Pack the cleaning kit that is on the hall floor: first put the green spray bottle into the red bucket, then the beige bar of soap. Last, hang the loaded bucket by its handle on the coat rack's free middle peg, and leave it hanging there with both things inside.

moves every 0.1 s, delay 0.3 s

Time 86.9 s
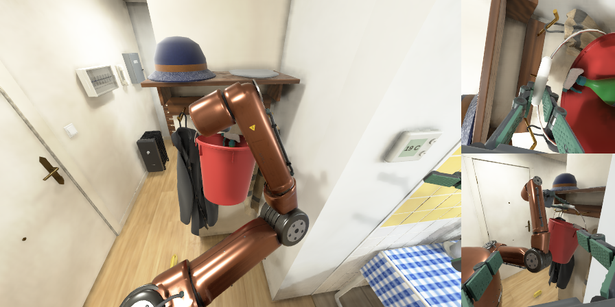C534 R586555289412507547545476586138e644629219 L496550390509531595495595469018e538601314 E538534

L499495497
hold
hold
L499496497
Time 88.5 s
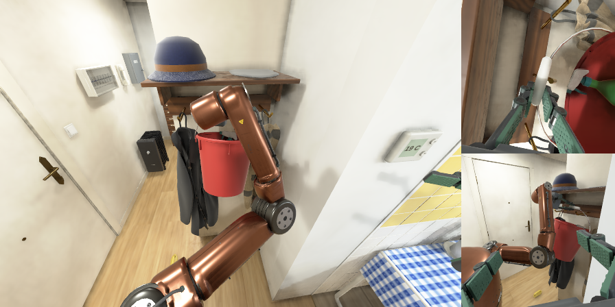C534 R586555289412507547545476586138e644629219 L491554411509530595495595470018e532604324 E538534

L495500528e491500511
L496502526e492502510
L497507520e495508508
L498512512e499512504
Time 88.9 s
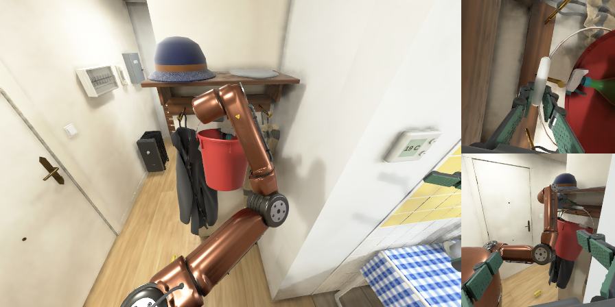C534 R586555290412507547545476586138e644629219 L490555422509531595496595470018e528603329 E538534

L498514504e502512500
L499514499502501499500
L499511495502501497500
L499508493501500495500
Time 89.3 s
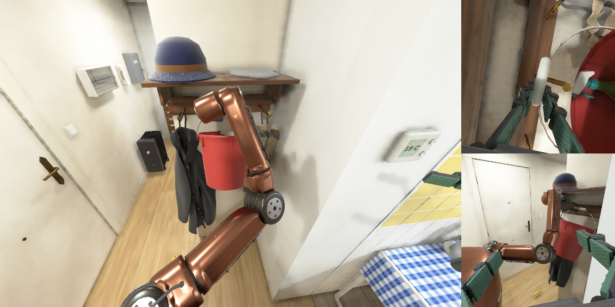C534 R586556290412507547545476586138e644629219 L489558427509530595496595470018e527605331 E538534

L500504492
L501500491500500497500
L501497489
L501496489
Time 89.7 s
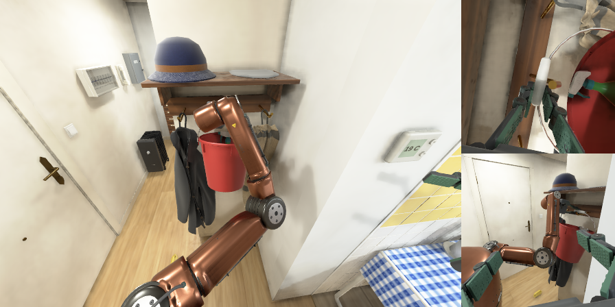C534 R586556290412507547544476586138e644629219 L489564426510528595498596472018e529610329 E538534

hold
hold
L499497497500499498500
hold
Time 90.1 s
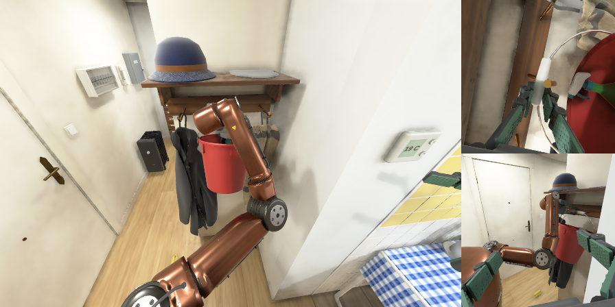C534 R586556290412507547544476586138e644629219 L490564424511528595499596472018e530611328 E538534

hold
L499496498500500499500
hold
hold
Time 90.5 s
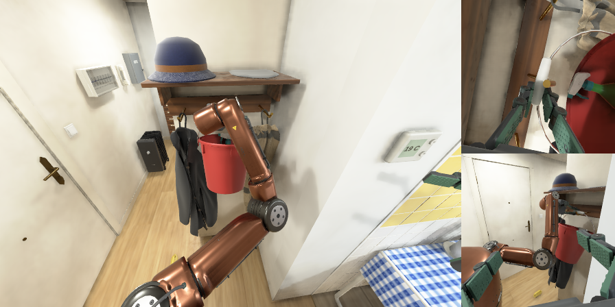C534 R586556290412507547545476586138e644629219 L490564424510528595499596472018e530611328 E538534

L499498498500500500531
hold
hold
hold
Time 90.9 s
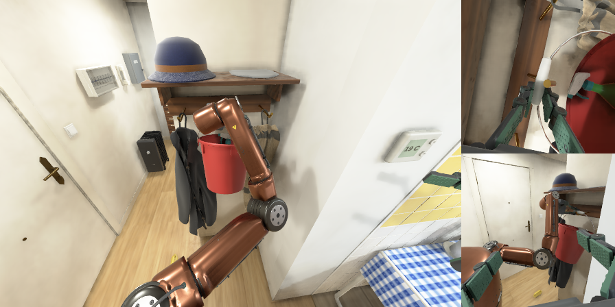C534 R586556290412507547545476586138e644629219 L490564424510529595499596471019e530611328 E538534

hold
hold
hold
hold
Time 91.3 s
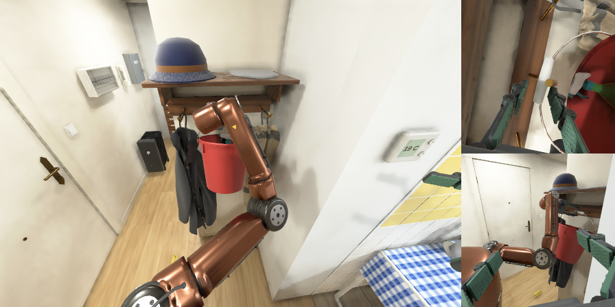C534 R586556290412507547545476586138e644629219 L490563424510529595499596471050e530611329 E538534

L499499493
L498495482
L496489466
L493484452e510485484
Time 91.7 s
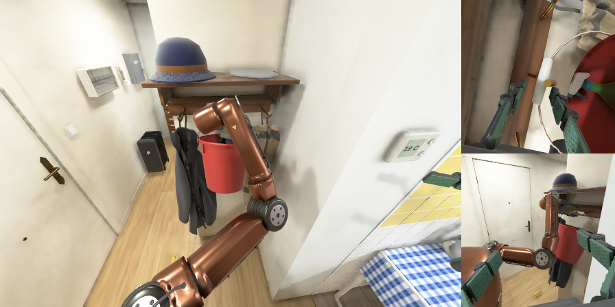C534 R586556290412507547545476586138e644629219 L490564423510529595499596471050e530611328 E538534

L492482444
L492482441
L493484447
L494487457e507482484
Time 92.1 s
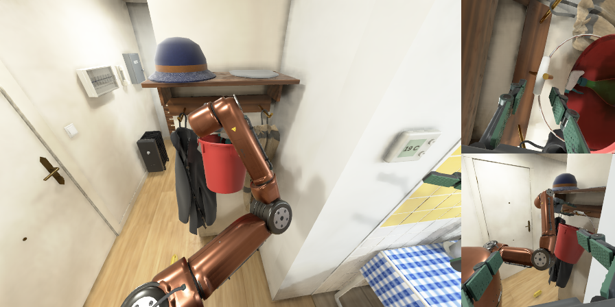C534 R586556290412507547544476586138e644629219 L488559410510528595499596472050e533607324 E538534

L496491471e507484484
L498495485e504487488
hold
hold
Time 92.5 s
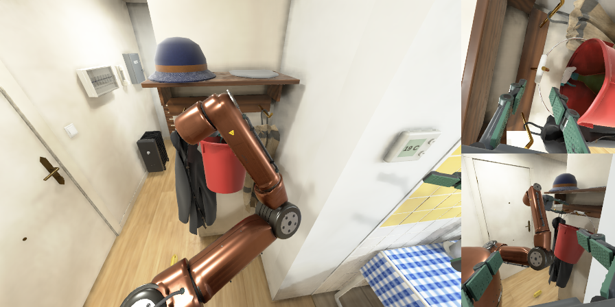C534 R586555290412507547544476586138e644629219 L487555394510528595499596472050e536601318 E538534

hold
hold
hold
hold
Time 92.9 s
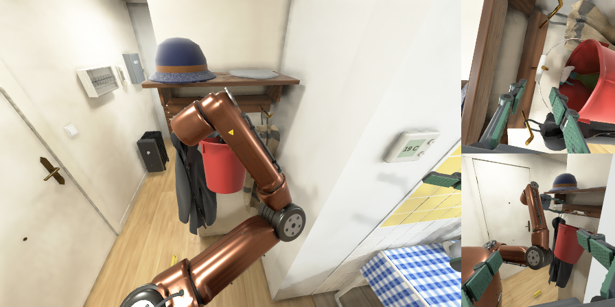C534 R586556290412507547545476586138e644629219 L486555393510529595499596471050e536600317 E538534

L499500500
hold
L500500501
hold
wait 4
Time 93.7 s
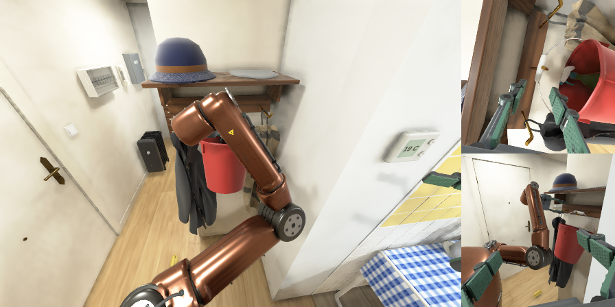C534 R586556290412507547545476586138e644629219 L486555393510529595499596471050e536600317 E538534

hold
hold
hold
hold
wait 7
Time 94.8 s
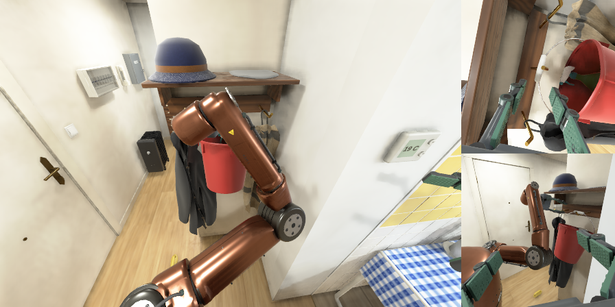C534 R586556290412507547545476586138e644629219 L487555393510529595499596471050e536600317 E538534

hold
hold
hold
hold
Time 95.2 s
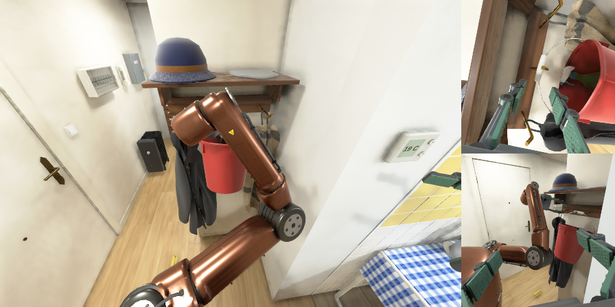C534 R586556290412507547545476586138e644629219 L487555393510529595499596471050e536600317 E538534

done
